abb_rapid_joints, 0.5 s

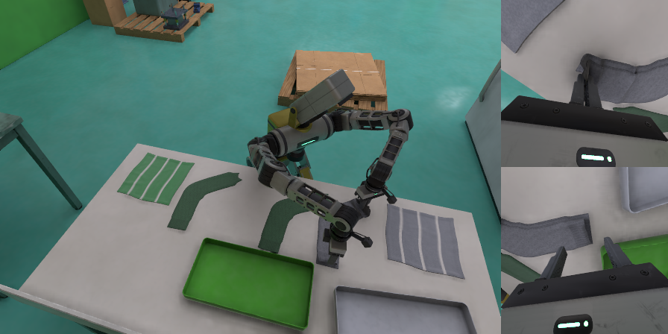R joints 120 20 -123 49 -55 94 -28, 575 -215 891, 0 0 -100, 76 -64 0, 70. L joints 121 20 -113 90 -60 79 -126, 453 60 830, 0 -4 -100, -11 -99 4, 5. Torso joints 182. Base. Camera 853 -671 1822, -60 30 -74, 46 89 0
T_ROB_R: MoveAbsJ [120.1,19.9,-122.6,48.8,-55.1,93.8,-28.0], vmax, fine, tool0;
T_ROB_R: g_MoveTo 70.4;
T_ROB_L: MoveAbsJ [121.1,20.4,-113.0,89.7,-59.5,78.6,-125.7], vmax, fine, tool0;
T_ROB_L: g_MoveTo 4.6;
Set_torso [181.9];
Set_base [0.0,0.0,0.0];

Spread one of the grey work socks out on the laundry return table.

T_ROB_R: MoveAbsJ [120.0,19.9,-122.6,48.8,-55.1,93.8,-28.0], vmax, fine, tool0;
T_ROB_L: MoveAbsJ [122.7,-2.3,-112.2,71.3,-56.6,89.6,-121.9], vmax, fine, tool0;
T_ROB_L: g_MoveTo 2.7;
